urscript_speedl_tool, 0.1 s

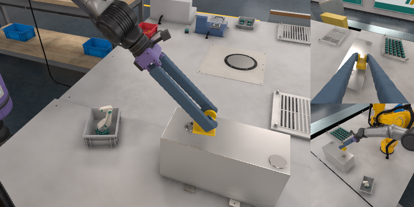R 175 575 650, 68 73 -12, -18 0 -98, 44. Camera 912, 0 63 78, 100 0 0

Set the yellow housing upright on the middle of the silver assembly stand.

speedl(in_tool([0.121, -0.077, 0.164, 0.01, 0.03, -0.04]), a=5)
rq_move(208)
